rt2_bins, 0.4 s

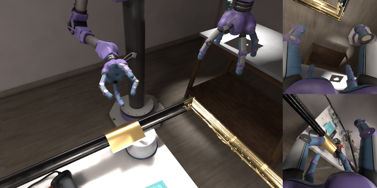R 623 -370 919, 96 -13 -23, -9 -98 20, 79, tips 0 -35 179, 110 0 179, 0 64 180, -71 0 181. L 761 36 1058, 0 0 -100, -41 -91 0, 195, tips 0 110 179, 110 0 179, 0 -110 179, -110 0 179. Camera 1223 -617 1493, -65 36 -67, 48 87 -1

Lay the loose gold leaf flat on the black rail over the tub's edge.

0 119 123 158 141 137 141 141 128 128 128 128 128 128 128 130 128 121 128 126 128 128 128 128 128 128 0 128 128 128 128 128 128 128 128 128 128 128 128
